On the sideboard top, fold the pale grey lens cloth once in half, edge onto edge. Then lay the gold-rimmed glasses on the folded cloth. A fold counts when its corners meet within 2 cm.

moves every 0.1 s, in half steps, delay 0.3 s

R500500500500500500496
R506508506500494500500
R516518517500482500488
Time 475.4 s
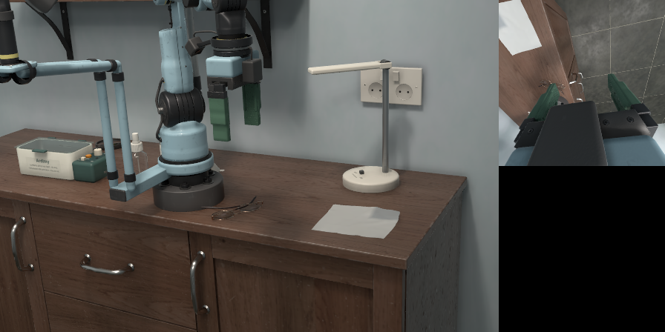C518 R490583539500600500453500412094

R527532529500468500500
R537546539500454500480
R546556547500446500500
R550560552501442498472
R552562553499438497500
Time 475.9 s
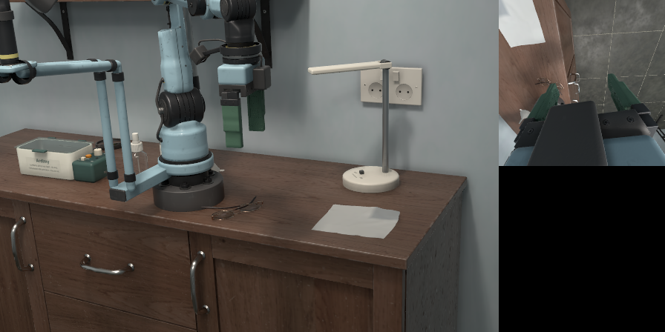C518 R496589544500600500474500403093

R552560553498438499490
R552562553500438500500
R552562553501440498492
R553562554501440498500
R553562554498438499491
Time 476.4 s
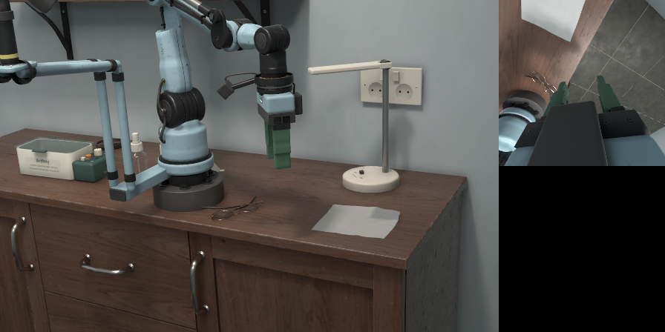C518 R510606558501600499531499405056

R550560552498440499500
R550558552500442500496
R542550542500450500500
R531538533501462498500
R521526523501474498500
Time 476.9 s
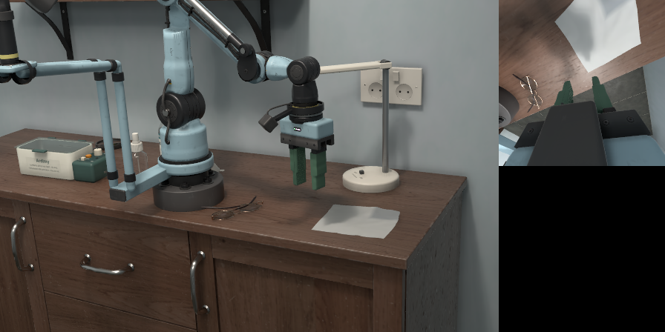C518 R524623573501600499577498437035

R517516515500484500500
R509510508500490500500
R502504504
hold
hold
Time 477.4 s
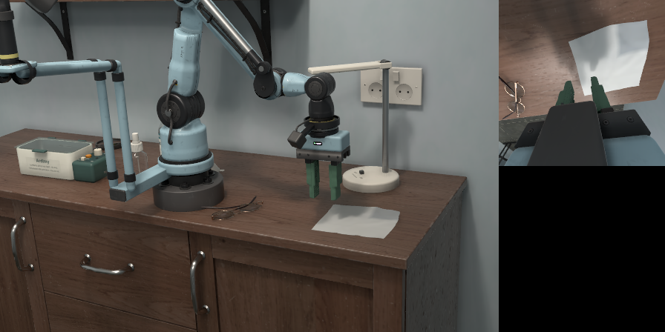C518 R530630578502600499590498457035

R500502500
R503520499500498500500
R506538499500494500500
R504544498500494500500
R503538499500496500500
R501526498
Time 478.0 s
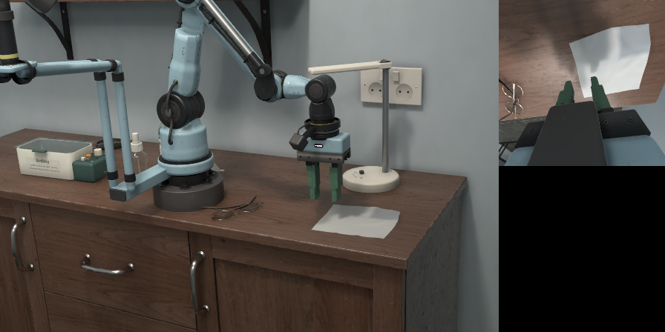C518 R530633579502600499591498458035

R500514500
hold
hold
R500500500500500500492
R503500499
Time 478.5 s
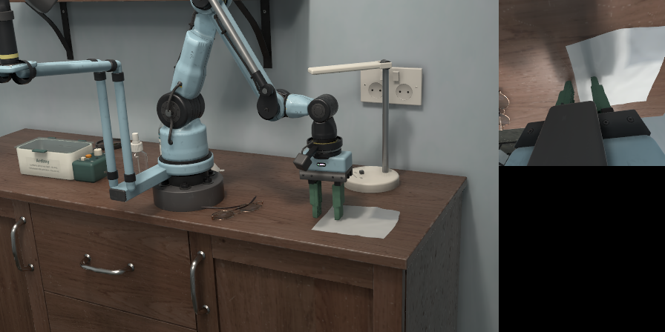C518 R531640578502600499592498461035

hold
hold
R500500500500500500497
hold
R500500500500500500493
hold
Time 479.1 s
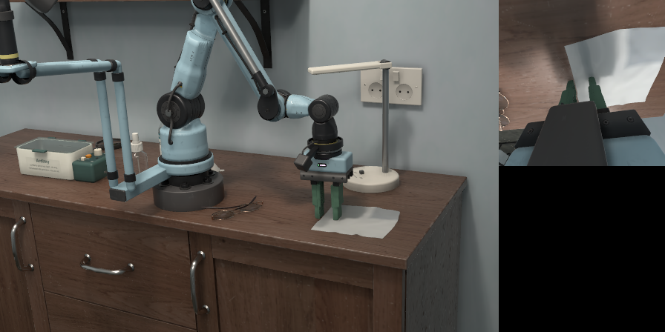C518 R531640578502600499592498461024

hold
hold
R501500498500500500494
hold
hold
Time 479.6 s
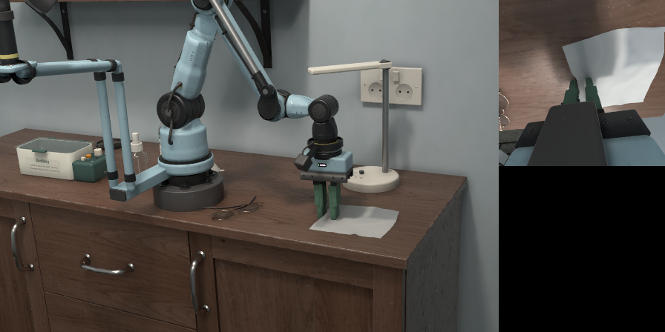C518 R531640578502600499592498461011

R502500501
R502500501500500500495
hold
R500498500
R504486498
R510472495500500500497
